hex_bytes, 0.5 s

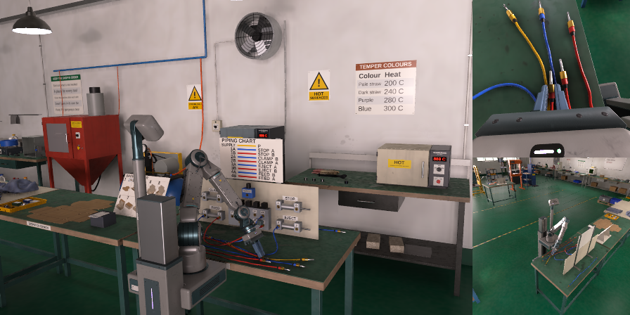R 100 782 1847, 41 87 -29, -58 0 -81, 13. Base. Camera 1625, 0 16 99, 100 3 0

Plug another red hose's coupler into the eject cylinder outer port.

9C47206938957FC702FF6800800800
